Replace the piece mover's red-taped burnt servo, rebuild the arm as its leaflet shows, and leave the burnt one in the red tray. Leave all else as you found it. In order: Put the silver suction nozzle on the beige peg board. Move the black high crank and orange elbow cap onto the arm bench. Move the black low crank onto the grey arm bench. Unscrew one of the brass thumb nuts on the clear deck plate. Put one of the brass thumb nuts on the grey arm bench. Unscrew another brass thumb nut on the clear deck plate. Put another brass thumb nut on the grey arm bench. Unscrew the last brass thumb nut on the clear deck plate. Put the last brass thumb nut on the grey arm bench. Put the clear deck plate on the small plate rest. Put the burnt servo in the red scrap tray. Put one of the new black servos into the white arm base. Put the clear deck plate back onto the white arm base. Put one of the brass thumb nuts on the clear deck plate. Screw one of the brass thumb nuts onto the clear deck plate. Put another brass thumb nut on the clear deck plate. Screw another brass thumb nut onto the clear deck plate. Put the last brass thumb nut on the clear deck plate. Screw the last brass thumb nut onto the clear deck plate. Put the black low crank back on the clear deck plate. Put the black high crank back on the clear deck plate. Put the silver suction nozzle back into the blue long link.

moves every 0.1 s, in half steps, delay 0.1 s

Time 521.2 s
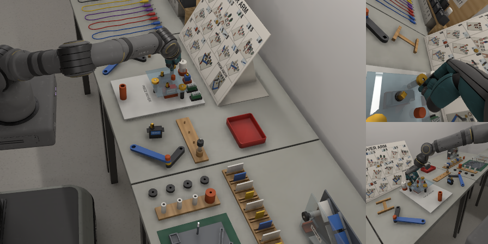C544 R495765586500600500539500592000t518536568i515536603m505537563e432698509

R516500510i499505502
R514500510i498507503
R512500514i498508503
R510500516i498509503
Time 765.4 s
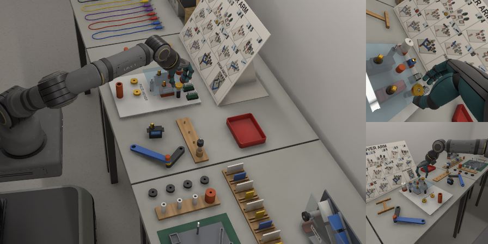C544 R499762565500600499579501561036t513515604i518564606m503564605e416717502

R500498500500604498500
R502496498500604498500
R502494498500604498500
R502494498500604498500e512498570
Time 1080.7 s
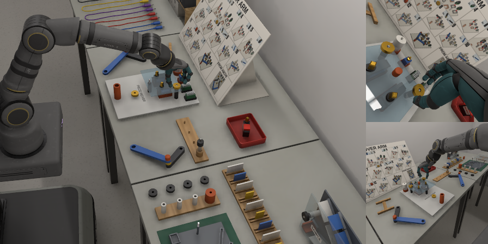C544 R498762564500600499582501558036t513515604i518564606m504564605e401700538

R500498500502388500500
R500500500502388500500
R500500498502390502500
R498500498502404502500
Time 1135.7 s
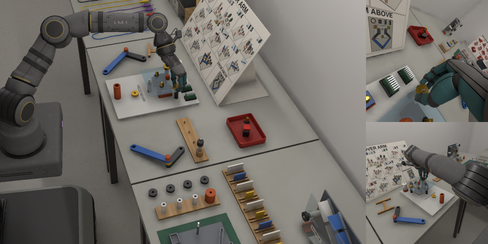C544 R498765564501600500555499416018t512521604i519551605m503552605e404722572

Rt504514496i499491497m501497499
Rt501506499i499496499m500499500
Rt499500500i500501500m500501500
Rt500499500
Rt500498500i500502500m500502500
Rt501498500i500502500m500502500
Rt501496500i500505500m500505500
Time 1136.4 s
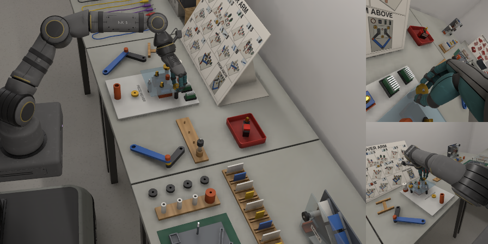C544 R498765564501600500555499416023t512518605i518553605m503554606e404722572

Rt501494500i500510500m500510500
Rt500496500
Rt500499500i499506500
Rm501502500
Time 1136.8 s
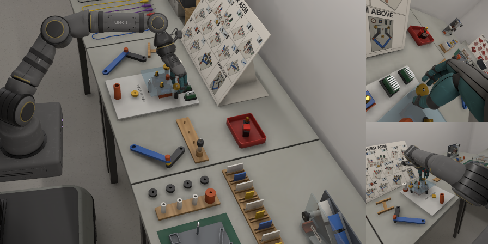C544 R498765564501600500555500416036t513514605i518562605m503563606e404722572

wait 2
R500492498
R498484498500498500500
R498478498500486500500
R498478498500470500500
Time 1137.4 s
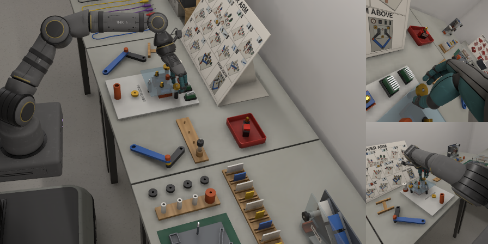C544 R498765564501600500555500416036t513515605i518563605m504564606e404722572

R500484498500444502500
R500490500500420502500
R500496500500402500500
R500498500500394500500
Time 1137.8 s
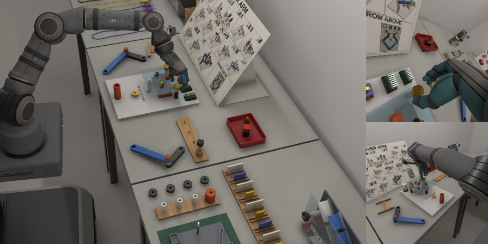C544 R498762564500600500577500436036t513515605i518563605m504564606e398713567

R500500502500392498500
R500500500500390498500
R500500500500390498500
R500496500500390498500
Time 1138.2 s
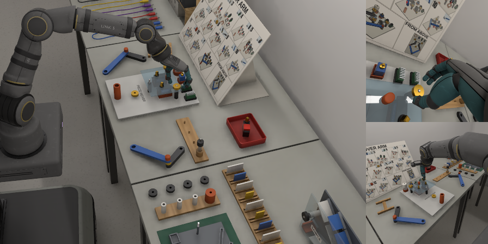C544 R498762564500600500599500488036t513515605i518563605m504564606e395703552

R500496498500390498500
R500494498500390498500
R500496498502390498500
R500496498502390500500e558522470
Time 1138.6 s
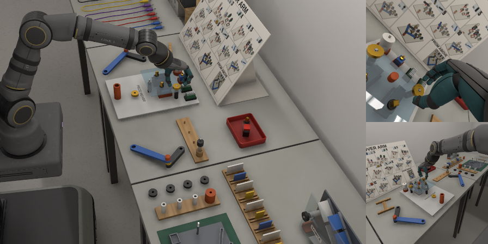C544 R498762564500600499593500537036t513515605i518563605m504564606e398701543

R500498500502390500500
R500500500502388500500
R500500500502388500500
R500500496502390502500
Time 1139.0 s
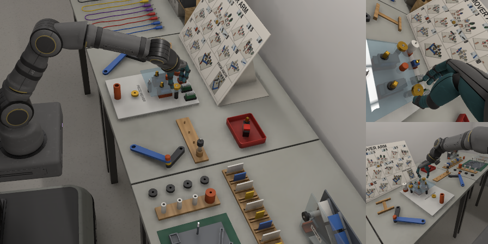C544 R498762564501600499557501582036t513515605i518563605m504564606e407704539

R500500496502402502500
R498500496502420502500
R498506496502446502500
R498514498
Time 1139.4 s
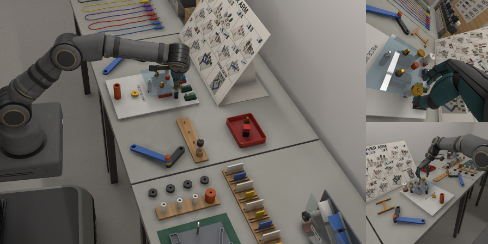C544 R498762564501600500503500600036t513515605i518563605m504564606e422716536

R500520498
R500520500500496500500
R500516500
hold
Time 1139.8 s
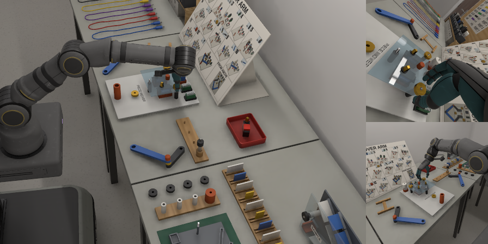C544 R498765564500600500494500600036t513515605i518563605m504564606e424718536

hold
hold
hold
Rt500505500i500496500m500495500
Rt500506500i500495500m500494500
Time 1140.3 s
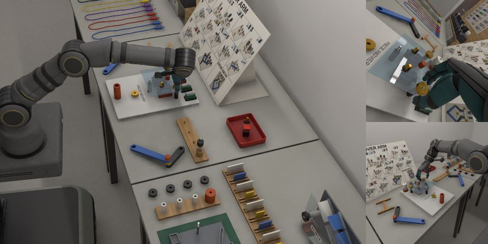C544 R498766564501600500494500600036t513515605i518563605m504564606e424718536

Ri500495500
Rt500505500i500495500m500494500
Rt500505500i500495500m500494500
Ri500495500m500494500
